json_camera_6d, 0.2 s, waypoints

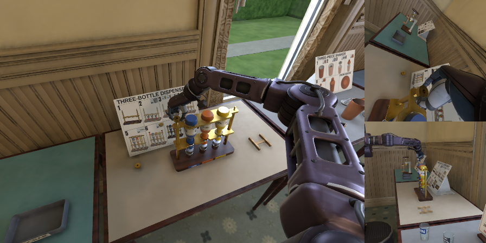R -21 -12 619, 0 71 70, -99 -9 10, 12, tips 13 22 104, 13 56 105, 5 37 52, -8 35 47, -18 35 43. Base. Head -23 43. Camera 708, 0 -73 -68
{"arm": {"position": [-0.021, -0.012, 0.619], "rotation": [-0.134, 0.694, -0.707, -0.991, -0.094, 0.096], "gripper": 0.012, "thumb": [0.013, 0.022, 0.104], "index": [0.013, 0.056, 0.105], "middle": [0.005, 0.037, 0.052], "ring": [-0.008, 0.035, 0.047], "little": [-0.018, 0.035, 0.043]}, "base": [0.000, 0.000, 0.000], "head": [-0.398, 0.752]}

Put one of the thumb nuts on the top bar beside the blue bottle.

{"arm": {"position": [-0.021, -0.008, 0.622], "rotation": [-0.135, 0.689, -0.712, -0.991, -0.093, 0.098], "gripper": 0.000, "thumb": [0.014, 0.032, 0.102], "index": [0.015, 0.046, 0.102], "middle": [0.005, 0.038, 0.053], "ring": [-0.008, 0.035, 0.048], "little": [-0.018, 0.034, 0.043]}, "base": [0.000, 0.000, 0.000], "head": [-0.387, 0.750]}
